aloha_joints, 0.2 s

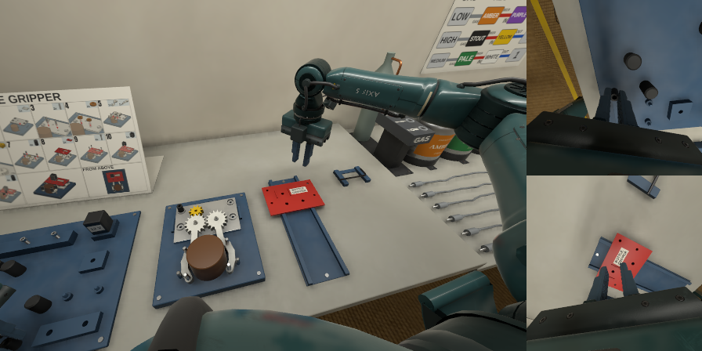R joints 95 49 -92 92 -87 92 -82, 501 -261 938, 0 0 -100, -82 -58 0, 22. L joints 110 89 -121 134 -98 82 -69, 296 340 864, 1 0 -100, 91 -41 0, 13. Torso joints 344. Base. Head -18 42. Camera 109 -26 1279, 71 -23 -67, -31 -95 0
[1.917, 1.556, -2.112, 2.346, -1.707, 1.425, -1.200, 0.12, 1.651, 0.853, -1.603, 1.599, -1.516, 1.600, -1.439, 0.20, 0.344, 0.000, 0.000, 0.000, -0.314, 0.733]

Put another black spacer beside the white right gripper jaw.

[1.934, 1.448, -2.066, 2.345, -1.638, 1.442, -1.108, 0.00, 1.651, 0.853, -1.603, 1.597, -1.516, 1.600, -1.441, 0.20, 0.344, 0.000, 0.000, 0.000, -0.312, 0.733]
